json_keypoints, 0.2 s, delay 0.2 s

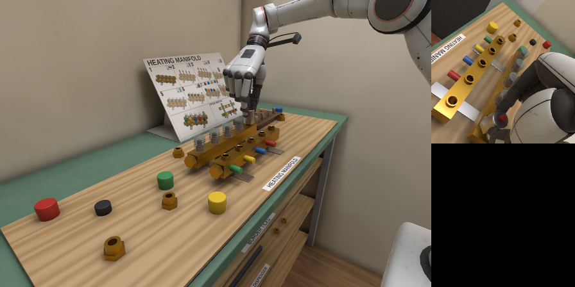R 629 -105 115, 0 -1 -100, -14 99 -1, 13, tips 22 42 176, 23 89 178, 9 64 89, -14 61 79, -31 59 72. Base. Camera 209 499 321, 63 -66 -41, -73 -68 -2
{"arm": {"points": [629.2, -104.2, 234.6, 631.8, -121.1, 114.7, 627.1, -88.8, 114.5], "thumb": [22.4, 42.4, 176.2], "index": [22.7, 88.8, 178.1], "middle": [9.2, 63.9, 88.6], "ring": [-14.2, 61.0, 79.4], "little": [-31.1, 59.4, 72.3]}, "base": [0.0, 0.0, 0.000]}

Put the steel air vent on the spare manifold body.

{"arm": {"points": [627.9, -106.3, 232.7, 625.4, -116.0, 112.7, 630.2, -96.6, 112.7], "thumb": [23.5, 62.4, 170.2], "index": [24.7, 67.9, 171.1], "middle": [9.2, 64.0, 88.5], "ring": [-14.7, 60.8, 79.4], "little": [-30.4, 59.0, 72.7]}}
